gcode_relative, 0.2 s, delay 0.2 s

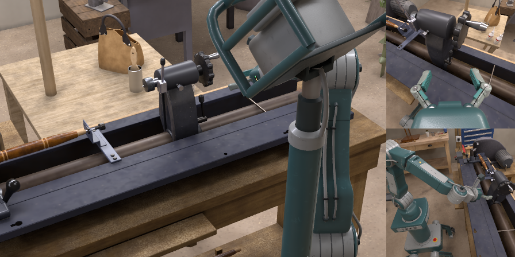R 559 -145 1097, 78 39 -48, 46 -89 2, 70. Camera -684 731 1951, 72 -42 -55, -52 -85 -2

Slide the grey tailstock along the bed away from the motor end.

G4 P0
